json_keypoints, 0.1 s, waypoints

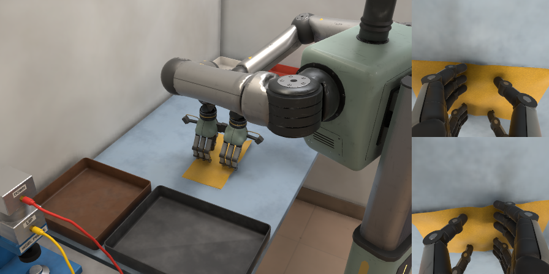R 459 -1 19, 5 4 -100, -38 92 1, 48, tips 0 -34 145, 23 32 147, 0 33 147, -23 33 147. L 551 36 19, -1 1 -100, 37 -93 -1, 50, tips 0 34 146, 23 -33 147, 0 -33 147, -23 -33 147. Base. Camera -369 875 933, 61 -55 -56, -67 -74 0
{"right": {"points": [452.4, -5.6, 139.2, 471.6, -32.8, 19.0, 445.5, 30.5, 20.0], "thumb": [0.0, -33.6, 144.6], "index": [23.0, 32.5, 147.3], "middle": [0.0, 32.6, 146.6], "ring": [-23.0, 32.7, 146.6]}, "left": {"points": [552.0, 35.0, 138.8, 564.1, 3.8, 18.3, 538.3, 69.0, 19.2], "thumb": [0.0, 34.5, 145.5], "index": [23.0, -33.0, 147.0], "middle": [0.0, -33.4, 146.5], "ring": [-23.0, -32.8, 146.6]}, "base": [0.0, 0.0, 0.000]}

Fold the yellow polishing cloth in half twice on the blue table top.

{"right": {"points": [453.5, -5.8, 139.0, 470.0, -34.8, 18.6, 444.0, 30.1, 19.7], "thumb": [0.0, -34.4, 144.4], "index": [23.0, 34.7, 148.3], "middle": [0.0, 32.6, 146.4], "ring": [-23.0, 32.7, 146.4]}, "left": {"points": [552.4, 35.7, 140.5, 564.4, 3.4, 20.3, 538.5, 69.4, 20.8], "thumb": [0.0, 35.3, 144.8], "index": [23.0, -33.0, 146.0], "middle": [0.0, -33.4, 147.0], "ring": [-23.0, -32.3, 146.6]}, "base": [-0.1, 0.0, 0.000]}
